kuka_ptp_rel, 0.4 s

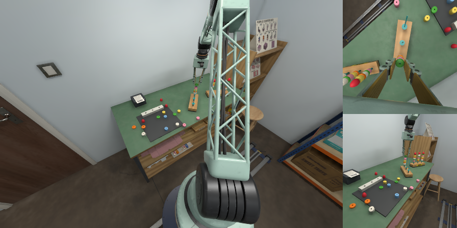R joints 38 48 80 0 53 7, 744 -567 199, 0 0 -100, 71 71 0, 33. Torso joints 155. Camera 48 167 785, 59 -37 -72, -54 -84 0

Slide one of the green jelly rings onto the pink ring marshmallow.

PTP_REL {A1 0.01, A2 0.33, A3 0.32, A4 0.00, A5 -0.65, A6 -0.01}
GRIP(26.5)
